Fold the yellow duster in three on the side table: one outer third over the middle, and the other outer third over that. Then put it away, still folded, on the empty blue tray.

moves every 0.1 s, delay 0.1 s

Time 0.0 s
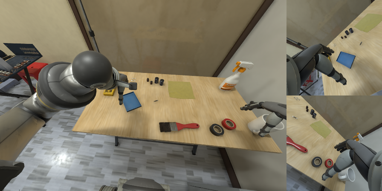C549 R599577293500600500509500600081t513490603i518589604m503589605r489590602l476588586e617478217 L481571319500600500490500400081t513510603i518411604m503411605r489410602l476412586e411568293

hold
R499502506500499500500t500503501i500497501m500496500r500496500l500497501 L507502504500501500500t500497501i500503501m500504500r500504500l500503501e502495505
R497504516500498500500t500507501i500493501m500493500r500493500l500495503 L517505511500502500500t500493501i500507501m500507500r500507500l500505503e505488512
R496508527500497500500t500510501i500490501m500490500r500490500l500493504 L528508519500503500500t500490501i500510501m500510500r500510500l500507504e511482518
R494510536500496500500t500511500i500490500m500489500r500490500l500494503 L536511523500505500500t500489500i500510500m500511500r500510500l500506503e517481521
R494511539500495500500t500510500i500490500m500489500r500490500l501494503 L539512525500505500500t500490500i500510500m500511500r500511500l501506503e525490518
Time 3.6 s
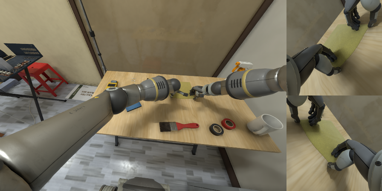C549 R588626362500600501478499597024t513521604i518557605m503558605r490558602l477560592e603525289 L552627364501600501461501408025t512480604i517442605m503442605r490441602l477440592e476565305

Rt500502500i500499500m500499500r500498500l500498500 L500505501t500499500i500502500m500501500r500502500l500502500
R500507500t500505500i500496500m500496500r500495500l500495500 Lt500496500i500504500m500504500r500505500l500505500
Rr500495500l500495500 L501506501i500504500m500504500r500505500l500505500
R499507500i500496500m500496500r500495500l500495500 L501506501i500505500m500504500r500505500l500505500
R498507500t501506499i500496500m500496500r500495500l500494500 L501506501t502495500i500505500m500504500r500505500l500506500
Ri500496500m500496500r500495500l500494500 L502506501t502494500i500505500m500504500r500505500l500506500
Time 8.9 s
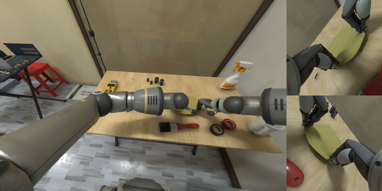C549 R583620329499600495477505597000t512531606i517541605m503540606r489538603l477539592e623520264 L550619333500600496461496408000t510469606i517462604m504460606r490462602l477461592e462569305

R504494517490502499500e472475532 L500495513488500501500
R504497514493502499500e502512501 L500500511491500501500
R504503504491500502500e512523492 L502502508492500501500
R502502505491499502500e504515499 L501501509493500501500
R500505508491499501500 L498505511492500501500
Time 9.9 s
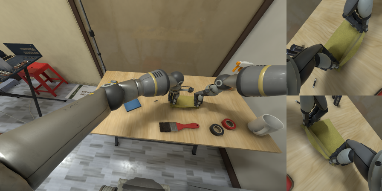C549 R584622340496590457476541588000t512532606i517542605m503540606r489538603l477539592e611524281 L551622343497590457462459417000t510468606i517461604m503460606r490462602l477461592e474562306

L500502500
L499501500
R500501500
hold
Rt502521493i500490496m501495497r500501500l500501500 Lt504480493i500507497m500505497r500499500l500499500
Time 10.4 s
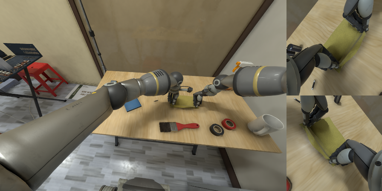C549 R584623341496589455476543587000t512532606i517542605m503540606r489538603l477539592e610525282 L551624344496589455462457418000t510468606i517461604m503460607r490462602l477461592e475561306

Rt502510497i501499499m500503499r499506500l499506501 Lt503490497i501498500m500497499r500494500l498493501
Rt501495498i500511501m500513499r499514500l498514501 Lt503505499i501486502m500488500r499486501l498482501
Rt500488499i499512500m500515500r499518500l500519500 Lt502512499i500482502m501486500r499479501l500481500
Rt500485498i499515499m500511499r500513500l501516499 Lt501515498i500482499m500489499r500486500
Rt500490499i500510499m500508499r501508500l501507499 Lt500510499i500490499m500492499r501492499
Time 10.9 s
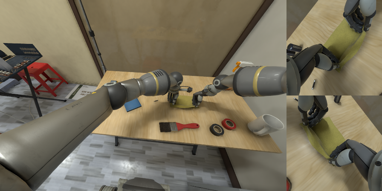C549 R585623341496589455476543587015t513526605i518552606m503553606r488554602l476555593e610525282 L551624344496589455462457418014t513474605i518447606m503447606r489445603l475443593e475561306

Rt500497500i500505500m500504500l501503499 Li500496499l501498499
Lt500501500
R500500501503500499500 L501500501503500499500i500501500
R501500503511500498500 L501500503511500499500
R501500504516500498500 L500500504516500499500
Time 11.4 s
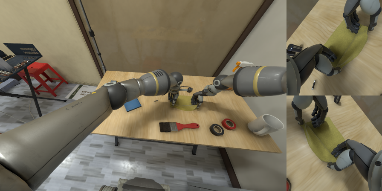C549 R585623341497591459477539589027t513520605i518559605m503559606r489559603l477561592e611524281 L551624345497591459462461416027t513480604i518441605m503442605r490441602l477440592e473561306

R500500503514500499500 L500500503514500499500
R500501502510500499500 L500500502510500499500
R501501502509500499500 L500501502508500499500
R500500501508500500500 L500501501508500499500
R499501500508500500500e503500496 L500501501509500499500
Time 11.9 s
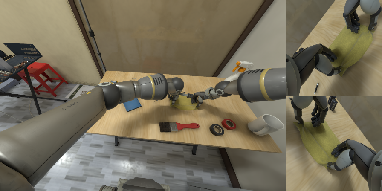C549 R585624343499598481477518596027t513520605i518559605m503559606r489559603l477561592e609518281 L551624347498598481461482410026t513480604i518442605m503441605r490441602l477440592e469562307

R499502503509500499500 L500501503510500499500
R500502507513500499500 L501501507512500499500
R503500512514500498500e520531477 L501501511512500499500e499500501
R505498517e503512496 L502499515507500499500e503497502
R502494520e490494513 L501494519e507493502
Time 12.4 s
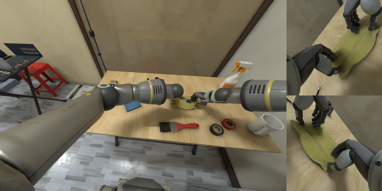C549 R585624348500600501477499597027t513520605i518559605m503559606r489559603l477561592e617528274 L551624352500600501461501408026t513480604i518442605m503441605r490441602l477440592e468563307

R502484521499500500500e481475523 L501483521499500500500e507488504
R503479521498500500500 L501478521498500501500e507486505
R503487521498500500500 L501487519e510490502
R503497518 L501498516499500500500
R503499511 L500501509
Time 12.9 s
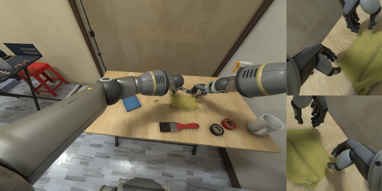C549 R586618358500600499477501597027t513520605i518559605m503559606r489559603l477561592e605516286 L552618362500600500461499408026t513480604i518442605m503441605r490441602l477440592e472558309

hold
hold
L500500500
R497501497500501500500t500498500i500501500m500501500r500502500l500501500 L497500497r500501500
R492500491500502500500t500496500i500504500m500504500r500504500l500504500 L490497488t500495500i500502500m500502500
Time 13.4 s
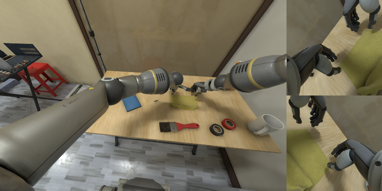C549 R587618360500600499477501597027t513520605i518559605m503559606r489559603l477561592e602515288 L552618363500600499461499408026t513480604i518442605m503441605r490441602l477440592e472557308

R488499483500505500500 L482494479t500500501i500499500m500501500
R484498478500509500500i500502500 L474493471t500500501i500499500
R481498475501513499500 L472494465t500501500i500499500m500499500e458501504
R478499474502515499500e513513484 L473494463500501500500e461500502
R480500475502514500500e504503495 L477494465e468501499
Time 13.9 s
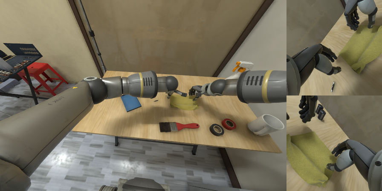C549 R578617349501600499494501600034t513516605i518563606m503563606r489563603l477565592e616526274 L540614349500600500461500408025t513479605i518441605m503442605r490442602l477440592e451558310

R484501480501511501500e499498501 L483497472e478502498
R490502487501507500500e498497503 L490499482500500500500e487502498
R496502495500503500500 L496500492
hold
R500500500
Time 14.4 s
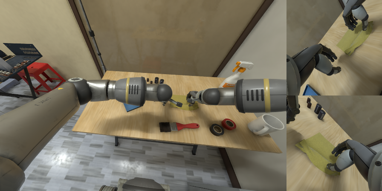C549 R572617342500600501509499600034t513516605i518562606m503563606r489563603l477565592e616525275 L534613338500600500460500408025t513479604i518441605m503442605r490442602l477440592e445559310

hold
hold
hold
L500499500
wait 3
R500507499e497500504
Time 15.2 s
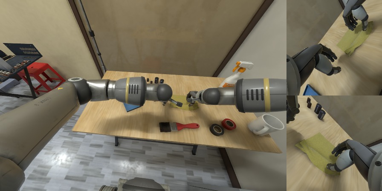C549 R572617342500600501508499600034t513516605i518562605m503563606r489563603l477565592e616525275 L534613338500600500460500408025t513479604i518441605m503442605r490442602l477440592e445559310

R500515499e493502508
R500518500e494507508
R500517499e496510506 L501500500
R500515499e496508504
R500509500e496504504
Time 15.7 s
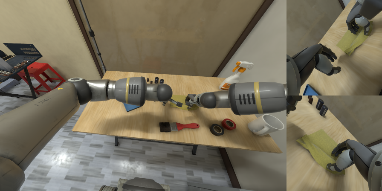C549 R572625341500600501508499600034t513516605i518562605m503563606r489563603l477565592e613528278 L534613338500600500460500408025t513479604i518441605m503442605r490442602l477440592e445559309

R500505499e497501503
hold
Rt501500500
hold
Rt501499500i500501500m500501500r500501500l500501500
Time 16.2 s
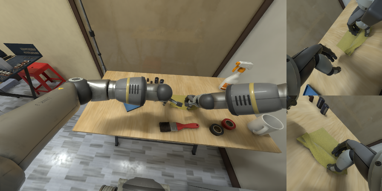C549 R572626342500600501508499600035t512516604i518562605m503562605r489563603l477565592e612528279 L534613339500600500460500408025t513479604i518441605m503442605r490442602l477440592e445559310

R500504498t501495500i500505500m500505500r500505500l500504500
R500504497t502490500i500510500m500510500r500508500l500508500
R500504497t502485500i499515499m500515499r500510500l500509500
R500504496t502480499i499517498m501517498r500511500l500508499
R501504496t501478498i500516498m501518498r500511499l500507498
R501504496t501478496i500508500m500510500r500511499l500508497
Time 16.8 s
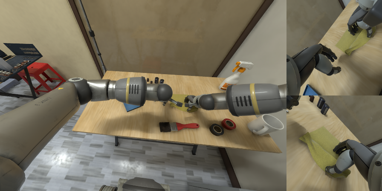C549 R572626341500600501508499600060t513505604i517577605m503577604r489574603l477575591e613528279 L534613338500600500460500408025t513479604i518441605m503442605r490442602l477440592e445559310

R500503496501500500500t501482495i501506500m500506501r500511500l500509496
R500502496t501487495m499505502r500506500l500508496
R500503497t499500501m499505502r500505500
R500503497500500500500t498507503i500501500e498499502
R500504497t499509504e497496504
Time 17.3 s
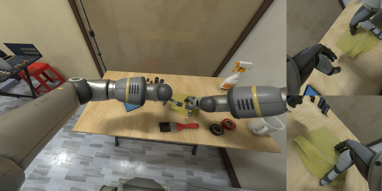C549 R572627339500600503508497600081t514481600i518589604m503592605r489589602l476587586e614529278 L534613339500600500460500408025t513479604i518441605m503442605r490442602l477440592e445559310

R500504497m500499501e497497504
Rt500505502
Rt500505502m500497501
Rt500506502m500496501
Rt500506502m500495500
R502501499t500506502i500494501m500493500r500498500l500499500 L502501501t500502500i500499500m500498500r500498500l500498500
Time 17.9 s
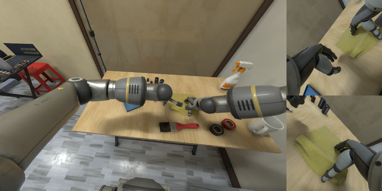C549 R572627339500600503508497600081t512487602i518589604m503594605r489590602l476588586e613527279 L534613338500600500460500408025t513479604i518441605m503442605r490442602l477440592e445559310

R508486497500500503500t500508502i500491501m500491500r500495500l500497502 L509503500t500506500i500495500m500495500r500494500l500495500
R514472494500499506500t500510502i500489501m500490501r500492500l500495503 L517504498500499499500m500495500l500495500
R517474493501499507500t500510500i500490500m500490500r500490500l500493504 L521505496499494496500
R517488493501499507500t500510500i500490500m500489500r500489500l500493503 L521507496499488493500
R517498494500498506500t500510500i500489500m500489500r500489500l500492503 L520508498499485491500
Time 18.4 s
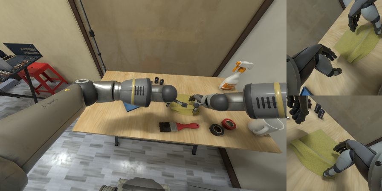C549 R578617336492600503507497600065t513500605i518575605m503579605r489580602l476581589e621522268 L541615338504600499466501406036t512485604i518437605m503437605r490436602l477435592e453564309

R517500495500498506500t500510500i500494500m500489500r500490500l500491502 L520507498499485491500e518512494
R512500496500499505500t500511500i500495500m500490500r500490500l500492501 L515505498499489493500
R508501497500500503500t500504500i500496500m500495500r500495500 L510503498499492495500
R504501498t500503500m500496500r500496500l500496500 L505502500
Ri500499500m500499500l500496500
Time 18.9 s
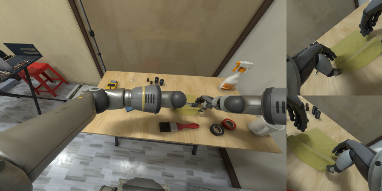C549 R584617333483599503506498600041t513512605i518565605m503565605r489566602l476569592e624522261 L550617336517598499488502401036t512485604i518437605m503436605r490436602l477434592e460568305

R500500500t500507499i500497499m500497499 L500500500
Rt500502500i500499500m500499500
Rt500503500i500498500m500499500
Rt500498500i500501500m500501500
Rt500499500i500501500
hold
L499501500
hold
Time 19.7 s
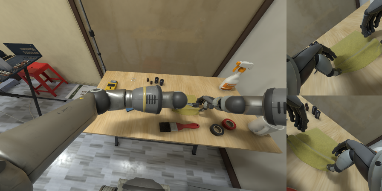C549 R584617333483599503506498600036t513515604i518564605m503564605r489564602l476566592e624522261 L550617336517598500488502401036t512485604i518437605m503436605r490436602l477434592e460568305

hold
hold
R501507502 L501506504
R502513505 L501513508
R502517505 L501517507
R500517503 L501517505
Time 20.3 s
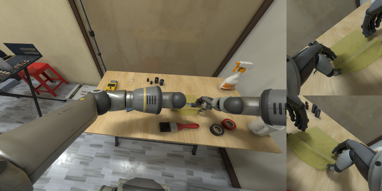C549 R585620334483599503506498600036t513515604i518564605m503564605r489564602l476566592e624524263 L550620338517598500488502401036t512485604i518437605m503436605r490436602l477434592e460569305

R500514501 L500514502
R501510500 L500510501
R500505500 L500505500
L500503499
Rm500500501
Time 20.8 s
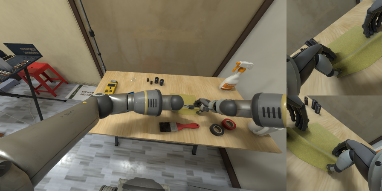C549 R585626336483599503506498600036t513515604i518564605m503563604r489564602l476566592e623529265 L550626340518598500488502401036t512485604i518437605m503437605r490436602l477434592e462572303

hold
Rt500497500i500502500m500503501r500503500l500502500 Lt500502500i500498500m500498501r500499500l500498500
R500504498t500493500i500506500m500507501r500507500l500506500 L500503498t500506500i500495500m500493501r500495500l500495500
R500504497t500488500i500509500m500512501r500512500l500509500e500500500 L500503496t500511500i500492500m500488501r500492500l500493500
R500504496t500485500i500509500m501516501r501513499l501508499e499498501 L500503496t500515500i500490500m500484500r500490500l500491499
R500504496t500487499m501515500r501511499e499498501 L499504496t500515499i500491500m500483500r500491500l500492499
R500504496t500490499m500512500r500504500 L499504496t500513499m500485500r500494500
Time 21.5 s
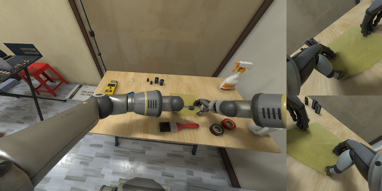C549 R585626335483599503506497600054t513506604i518573605m504572605r490577602l477575592e623528265 L550626339518598500488502401056t513495605i518427605m503426605r490426602l476425591e461572303

R499504496t500490499r499498501 L499504495t500512498m500488499l500498499
R499504496r499495501l499503499 L499504495t500512498
R500504496m499507501 L499504496m500494500
Rt500490499r500498500 L500503497m500497501l501501501
Rm499505501 Lt500497501i500502500m500501501r500503500
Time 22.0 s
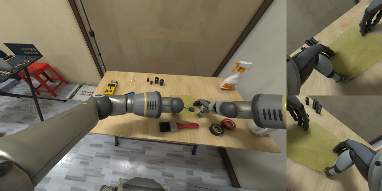C549 R585626334483599503506498600059t513505604i518575605m504577605r489576602l477574592e623528264 L550627337518598500488502401071t513503604i518423605m504416604r490421602l476421590e461573303

Rm499504501 L500503499t500488502i500505501m500505501r500505500l500503501
R501504499t500505501i500497500m499500501r500497500l500499500 Lt500481502i500507501m500508501
R501504499499500501500t500514501i500494500m500497500r500495500l500497500 Li500506500
Rt500520501i500492500m500495500l499498500 Lt500488500
Ri500494500m500494500r500497500l499500499 Li500502499m500504500r500502500l500502501
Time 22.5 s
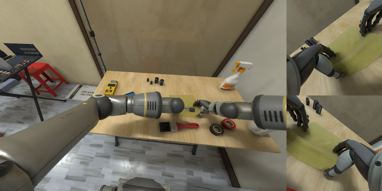C549 R585626334483598504505497600059t513504604i518570605m504578605r489572602l478570593e623528264 L550626336518598500487502401053t514491606i518430606m504420605r490426602l477425591e461573303

Rt500512499i500495500m500493500r500496500l499499499 Lt499495499i500502500m500505500r500504500l500504501
Rt500507499m499494500r500494500l499498498 Lt499497499i500503500m500506500r500506500l500506500
Ri500497500m499494501r500493500l499497498 Lt499499499m499506500r500506500l500506500
Ri500497500m500494501r500493500l500496498 Lm499506500r500506500l500505500
R500504498499500500500t500499500r500494500l500497499 Li500501500l500504500
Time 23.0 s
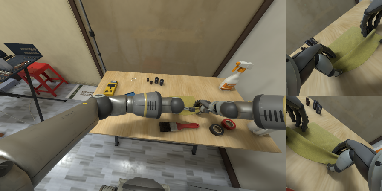C549 R585626334483598504505497600039t513516604i518564605m504572605r489567602l477565592e623528264 L550626336518598500488502401045t514487604i518434605m504425605r490432602l477431592e461573303

Rr500496500l500497500 Lt499500500r500503500
Rm499496500r500497500 Li500501500
Lm500503501l500501500
Rt500499500l500499500 Lt499500500r500501500
Rr500498500
R501501498t500502500i500499500 L499501500t499498500i500502500m500503500r500501500l500501500e499498503
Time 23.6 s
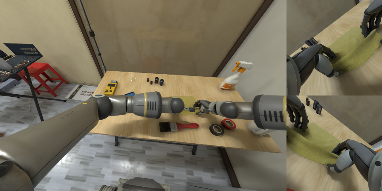C549 R584626334483599504505497600038t513515604i518562605m503567604r489560602l477561592e623528264 L550626337518598500488503401043t513487604i518435605m503428605r490437602l477436592e461573303

R501489498t500507500i500496500m500497501 L499489499t500493500i500504500m500505500e498493506
R500478499499499500500t500512499i500494499m500496500l500499500 L499478498t500488498i500507499m500506499r500501500e497490507
R498477497500495498500t500512498i500493499m500495500r500499500l500498500 L500477494500500502500t501487498i500508499m500506500r500503500l500502500
R500502499500500500500t499498500i500500501m500499500 L500502500500500500500t500489498i500507499m500505500r500504500l500504500
Rt499497501i500501501m500497500r500499500 L501511504t500493499i500506499m500505500r500505500l500505500
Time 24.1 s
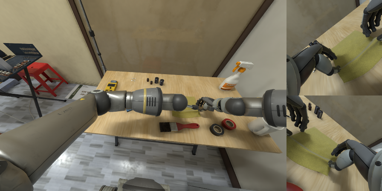C549 R584620333484599504503497600021t513526603i518556605m503562605r489558602l477559592e624523263 L550620336517599500488503401021t514473603i518444605m504436605r490440602l476438592e460570305

Rm500496501 Lt500495499i500505499m500505499r500505500l500505500
Rm500495500 Lt500495499i500504499m500505499r500501500l501501500
Ri500499500m501500500 Li500503500
R500502500t501504499i500497499m500500499 Lt499511503i500493502m500501501r500497500l500497500
R499499498500499500500t501503500 L500500496l500498500
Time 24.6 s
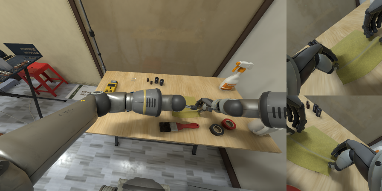C549 R585621333483599503504497600023t512522604i518556605m504559605r489557602l477559592e624524262 L550621336518598500488502401009t514467602i518449604m504442604r490443602l477441592e460570304

R498495493500498499500t501500500i500501500m500499500r500501500l500501500 L499495489500500501500
R498496488499496498500t500496501i500503501 L499496484500500502500
R498500486499495498500i500504501 L499500481500500502500
R498503488499496499500i500502500r500501500l500501500 L499503484500500502500t500501500
R499503492 L499504488e501501500
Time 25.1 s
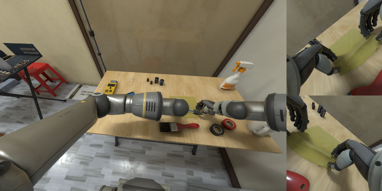C549 R583620327485599501498498600025t513521604i518558605m504558605r489558602l477560592e625522259 L549620328515599500488502401025t512479605i518442606m504442605r490441602l477440592e460572303

R499503496500499499500t500499500 L500503493
hold
hold
hold
R500510499 L500510500
R500518499 L500518500
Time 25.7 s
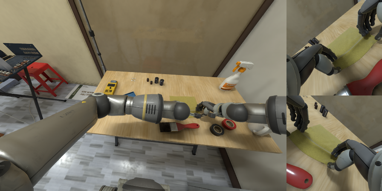C549 R583621326486599501497498600026t513520604i518558605m504558605r489559602l477560592e626523258 L549621326514599500488502401025t512480605i518442606m504442605r490441602l477440592e460571303

R501517500 L500517500
R500511500 L500511500
hold
L500507499499500501500
Rm500501501
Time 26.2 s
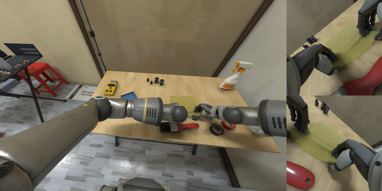C549 R583626327486599502497498600025t512521604i518558605m504557604r489559602l477560592e625528260 L550626327515599501488503401025t513479604i518442606m504442604r490441602l477440592e461574302

R501507499 Lt500501500m500499502
Rt500501500i500499500r500498500l500498500 Lt500499500i500503500m500500501r500502500l500501500
R500506499t500504500i500496500m500497501r500495500l500495500 L500506500t500496500i500506500m500503501r500505500l500505500
Rl500495500 Li500506500r500505500
Ri500495500m500497501r500495500l500495500 Lt500495500i500506500m500503501r500506500l500505500
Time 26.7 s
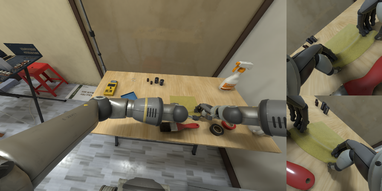C549 R583626326487599502497498600022t512521604i518555605m504555604r489555602l477556592e625527260 L550626327514599501488502401020t512478605i518447606m504444604r490445602l477443592e461574302

R500506499t501505500i500495500m500497501r500495500l500495500 L501506500i500506500m500503501r500506500l500505500
Rt501505500i500495500m500497501r500495500l500495500 Lt501495500i500506500m500503501r500506500l500505500
R499506500t501506500i500495500m500497501r500495500l500495500 L501506501t501494500i500507500m500503501r500506500l500506500
Rt501507500i500495500m500497501r500495500l500495500 Lt501493500i500507499m500503501r500506500l500506500
Rt502508500i500495500m500496501r500495500l501494500 L501506501t502492499i500508498m500503501r500506500l500506500
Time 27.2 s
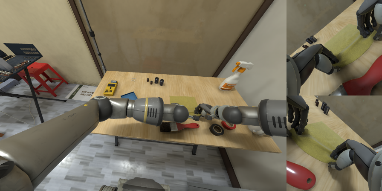C549 R583626326487599501497498600014t510522605i518548605m504550605r489547602l476549592e625527261 L550626326514599500487502401011t511476605i518456606m504449605r490454603l477452592e462574302

Rt502509499i500495500m500496500r500495500l501494500 Lt502490499m500504501r500506500l500506500
Rt502511499i500495499m500496500r500495500l500494500 Lt502491499m500504501r500506499l500506500
Rt502512499i500494499m500496501r500495500l500495500 Lt501493500m500503501l501505500
Rm500496501r500495500 Lt501492499m500503501
Rt502514498i500497499m500496500 Lt501491499m499503501
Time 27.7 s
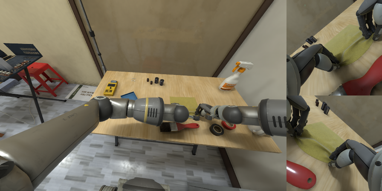C549 R583626326487599501497499600003t511527606i518540605m504542605r489540602l476540592e625527261 L551626326514599500487502401000t512470606i518459605m504456605r490462602l477460592e462574302

Rt502512498i500498499m499496500 Lm499504501
Rt502513498m500496500 Lm500499500
Rt502511498i499501500m500501500 Lt502487496i499506498m500500499
Rt503516495i499497499m500499499 Lt502482493i499509496m501502499
Rt503521493i499494498m500497498 Lt502481493i498510496
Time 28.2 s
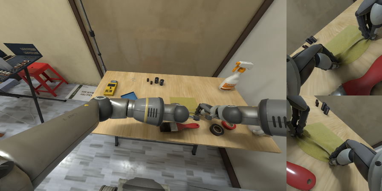C549 R583626326487599501497498600000t511529606i518541605m503541605r489538602l477540592e625527261 L551626326514599500487502401000t512467606i518458605m503457604r490462602l477460592e462574302

Rt503522492i499492497
Lm500503499
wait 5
Li500510496
hold
hold
hold
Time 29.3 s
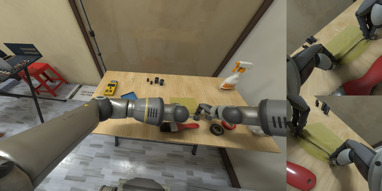C549 R583626326486599502497498600000t511531606i517540605m503541605r489538602l477540592e625527260 L551626326514599500488502401000t510467605i516459605m503457604r490462602l477460592e462574302

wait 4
R501500501496500501500 L499499502497500500500
R500493503492500501500 L499491504493500501500
R499486507489499501500 L500484508489500501500t503484494i500508496m500503499e501487508
R500481508485499501500t503516495i500495498m501497499 L501480509485500500500t503488497i501506498m500502500e503484509
R502485513484500500500t503514495i500496498 L501485514483500501500t503489497e505486507
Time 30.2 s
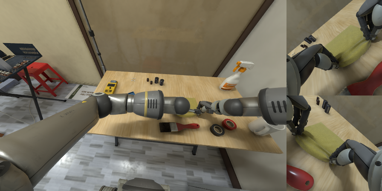C549 R582620327484598485495515599000t511532606i517541605m503541605r489538602l477540592e616511272 L550619328513598485488486402000t511467605i517459605m503457605r490462602l477460592e461569305

R503491515488501499500t503515495i500495498 L501492517484500501500i500506498m500502499e507489505
R502496509494501500500t502514496 L501496512490500500500
Rt502511497i499496499m500497499
hold
hold
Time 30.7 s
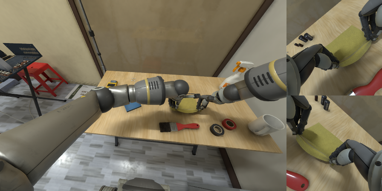C549 R583617331484595474497525597000t511532606i518542605m503542606r489538602l477540592e601501284 L550616332513594470488471405000t511466606i518459605m503457605r490462602l477460592e463566306

hold
hold
R499502499 L500502499
hold
hold
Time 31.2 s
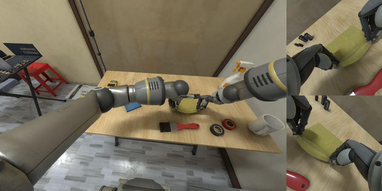C549 R583617331485595474496526597000t511532606i517542605m503542606r489538602l477540592e602501284 L550617332513594470488471405000t511466606i518459605m503457605r490462602l477460592e463566306

R501501500
hold
hold
hold
R500504495504500500500 L499504494506500500500
R499507490508500500500 L498507489512500500500
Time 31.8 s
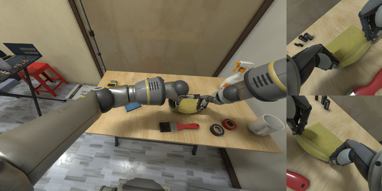C549 R583618330485596475496525597000t511532606i517542605m503542606r489538602l477540592e606503281 L551617332513595471488473405000t511466606i518459605m503457605r490462602l477460592e463567305

R500510488512499499500t502512496i500495498 L499510486515499500500
R500512490515499499500i500496499 L498513487516500499500
R501513492514500499500i500496498 L499515490514500499500
R502511495511501499500t502514496i499495498m500496498 L500512494510500499500
R501506498t502513496 L500507497
